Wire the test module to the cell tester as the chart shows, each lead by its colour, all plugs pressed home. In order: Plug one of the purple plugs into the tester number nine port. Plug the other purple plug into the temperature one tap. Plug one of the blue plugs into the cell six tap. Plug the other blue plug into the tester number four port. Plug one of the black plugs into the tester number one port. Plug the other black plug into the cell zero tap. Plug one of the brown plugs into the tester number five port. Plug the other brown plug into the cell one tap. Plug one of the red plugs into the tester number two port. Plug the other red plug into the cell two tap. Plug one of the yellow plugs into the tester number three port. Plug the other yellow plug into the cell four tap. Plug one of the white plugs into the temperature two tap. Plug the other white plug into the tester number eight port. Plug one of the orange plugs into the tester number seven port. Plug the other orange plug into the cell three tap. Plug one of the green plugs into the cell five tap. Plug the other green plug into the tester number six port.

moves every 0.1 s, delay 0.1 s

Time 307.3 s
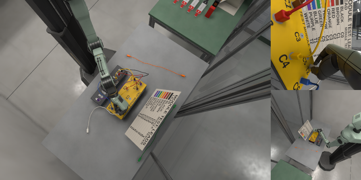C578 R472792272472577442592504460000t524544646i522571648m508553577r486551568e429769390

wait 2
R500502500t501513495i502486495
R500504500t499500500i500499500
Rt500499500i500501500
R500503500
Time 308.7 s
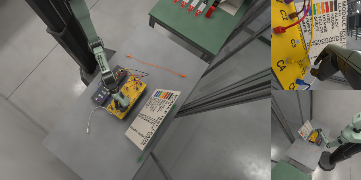C578 R474784277472577442592504460007t522538648i521575650m508552582r486549573e430769391

Ri500502500m500500503r500499505
Rt499499500m500500503r500500503
R500499500t499497500i499503500
R498491500t499496500i499504500m500500503
R495482498499498500500m499501502
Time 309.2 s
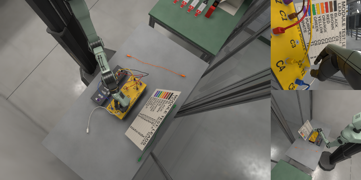C578 R475783277472577442592504460012t520534648i521578650m508552588r486548579e430769391

R484478493497494500500
R472479488496492500500
R462490484495491499500
R457501480495491499500
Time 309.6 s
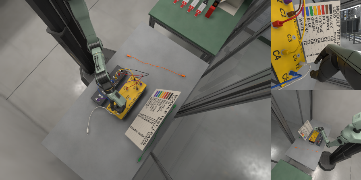C578 R466774273478574436595502469016t519532648i520581650m508553589r486548580e426768388

R456510479496491499500
R457515479496492499500
R458519480495493500500
R459521480495493500500
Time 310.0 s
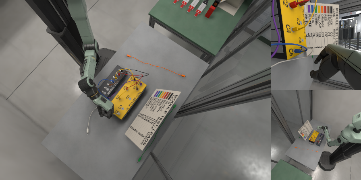C578 R449778264488570430598498481016t519531648i520581650m508553589r486548580e421768386

R461523480496493500500
R462524480497494500500
R463526481497495500500
R464529482497495500500
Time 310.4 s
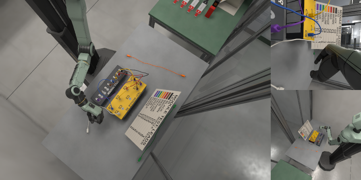C578 R432787255496565424600497492016t519531648i520581650m508553589r486548580e414766380

R466531483498495500500
R468531484498496500500
R473532486498497500500
R479531490499498500500
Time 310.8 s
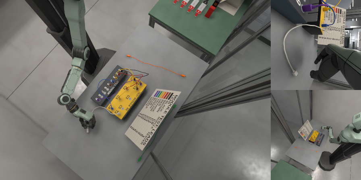C578 R417801247502562422600496500016t519531648i520581650m508553589r486548580e406761371

R488525495
R496518498
R500509500
hold
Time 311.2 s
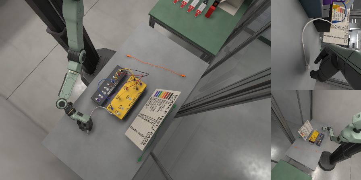C578 R411812243504561421600496502016t519531648i520581650m508553589r486548580e402757365

hold
hold
hold
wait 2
R501500501
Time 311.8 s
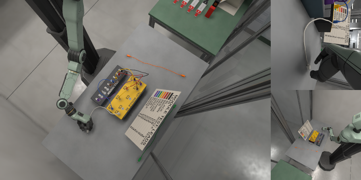C578 R411813243504562421600496502016t519531648i520581650m508553589r486548580e402757365

hold
hold
hold
R501508500
R501515500
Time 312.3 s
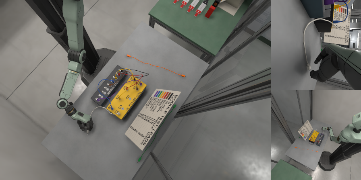C578 R411813244504562421600496501016t519531648i520581650m508553589r486548580e403757365

R500515500
R500512500
R500507501
R500503501
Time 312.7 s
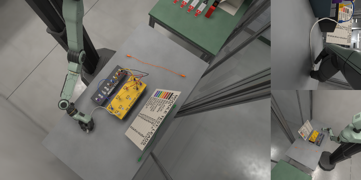C578 R412819243504561421600496501016t518532648i520581650m508553589r486548580e402756363

Rt502500501
Rt502503500i500497500
Rt503510498i501490498m500500497r500500497
Rt504522494i503479494m500500496r500500496
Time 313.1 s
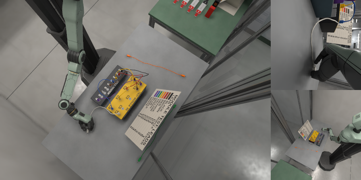C578 R411819244504561421600496501012t518534648i520578650m508553589r486548579e402756363

Rt505533488i505469487m500500496
Rt504527489i505473488m500500496r500500497
Ri505473489m500500496r500500497
Rt504525490m500500496r500500497
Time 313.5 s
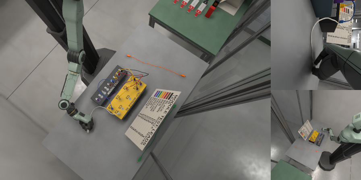C578 R412819243504561421600496502000t519545646i522571648m508553583r486548574e402756363

Rt504525490i505472488m500500496r500501497
Rt504527489i505470487m500500496r500501497
Rt505528488r500501497
R500501501m500501497r500501497
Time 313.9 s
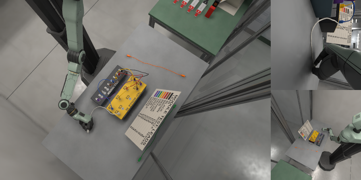C578 R412819244504561421600496502000t519544646i522570649m508553579r486549571e402756363

R501493501
R502483502502501499500
R503474506506502495500t504523492i504477490m500500498r500502498
R505471510510504492500t503516495i503484494m500501498r500501498
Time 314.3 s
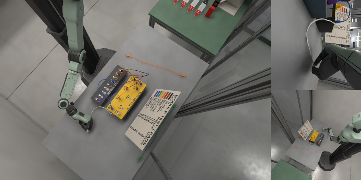C578 R412813245505565424600492500000t519544646i522570649m508554576r486551568e403758366

R506470512512505490500t503512497i502487496r500501498
R507469514513505489500t503516495i503484494r500501500
R508471515514504490500t504520493i504480492m500499501
R508472516514504490500t504524491i504477490r500500501
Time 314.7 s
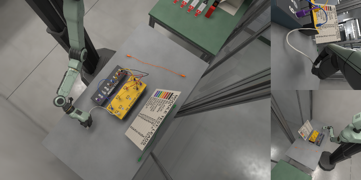C578 R415801251509576436598480490000t519543647i522570649m508555575r486552566e404759369

R508472517514505490500t504527489i504474488
R509472518515505490500t505529487i505471486
R509474519515504491500
R509475519515504491500t505531486i505469485
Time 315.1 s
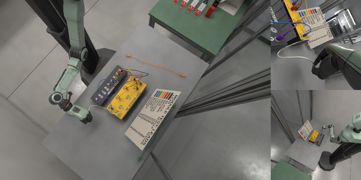C578 R419789260516587453593470478000t519544647i522570649m508554575r486552567e404760370

R509476520516504491500
R510477520516504492500
R510478521516504492500
R510479522516504493500
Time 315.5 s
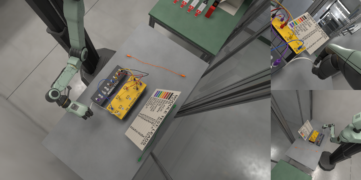C578 R424779270525593473587466464000t518544647i522570649m508554575r486552567e404760370

R510482523517505493500
R511484525517505493500
R511487526517504494500
R511491527517504495500
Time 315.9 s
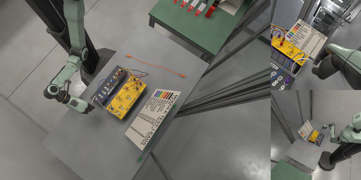C578 R428771281533594494580469449000t518544647i522570649m508554575r486552567e405761371

R511498528517504495500t507531486
R511506527517504495500
R510516524517504496500
R508523519517504497500
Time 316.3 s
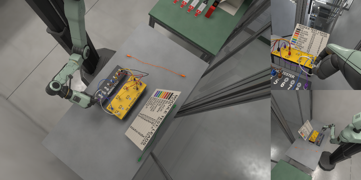C578 R434773296540590518574480435000t519544647i522570649m508554575r486552567e407764377

R505529514518504497500t506528488i504471487
R504532510517504498500t505521492i503478491m500501499r500500499
R503533506515504499500t505514496i501485495
R501531503512504500500t505518494i501481493
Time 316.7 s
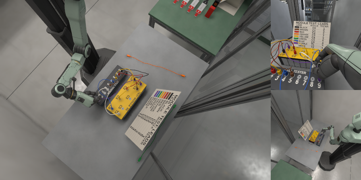C578 R436785301544582536569494428000t519544647i522570649m508554575r486552567e408765379

R500525502506502500500t505522492i504478491
R500518501t504526489i504475489m500499501r500500501
R500509501t503530488i505471487
R500502500t504533485i506468484
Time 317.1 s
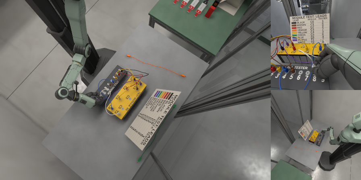C578 R436795302546578542568500426000t520544648i521570649m508554575r486552567e408765380

Rt503527490i505473489
Rt502519493i503480492m500501499r500501499
R500500500t502514496i503485495
Rr500500499
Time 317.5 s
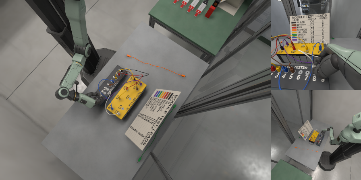C578 R436795302546579542568500426000t519544648i521571650m508554575r486553567e408765380

Rm500500501r500499500
hold
R500501500
R499504500
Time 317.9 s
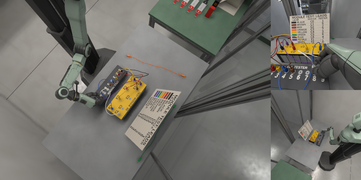C578 R436795302546579542568500426000t519543648i523570650m508554575r486552566e408765380

R498506500
R499505500500500501500
hold
R500500501
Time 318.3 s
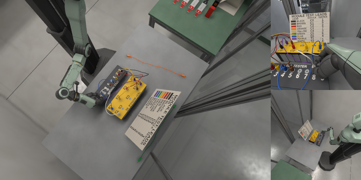C578 R436797302545579542568500426000t519543648i523570650m508555575r486552566e408765380

hold
hold
hold
R500500500499500500500
R500500500499500501500
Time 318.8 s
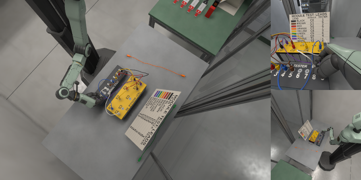C578 R436797302545579541568500426000t519543648i523570650m508555575r486552566e408766380

R499501501
R500502501
R500504500
R500506500
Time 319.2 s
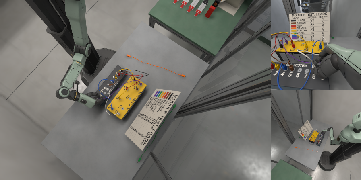C578 R436798302544580541568500426000t519543648i523570650m508555575r486552566e409766381

R500505500
R500505499t502517494i502483494r500500501
Rt502521492i502479492
R501503500t503524491i503476490
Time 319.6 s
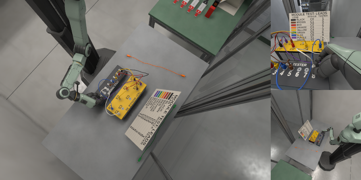C578 R435799302544580541568500426000t520543648i522570650m508555575r486552567e408766381

Rt503527489i504473488
Rt504531487i506470486
Rt504534485i505467484
R500506501
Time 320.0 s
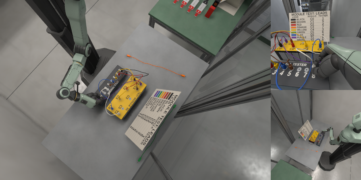C578 R436800302544580541568500426000t519544648i522570650m508555575r486552567e409766381

R500509501
R500508501
hold
hold
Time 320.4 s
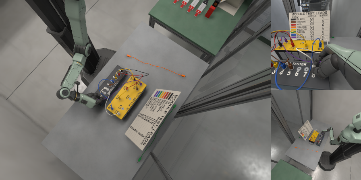C578 R435800302544580540568500426000t519544648i523570650m508555575r486552567e408766381

R501510501
R501513502
R501513503
R500513503
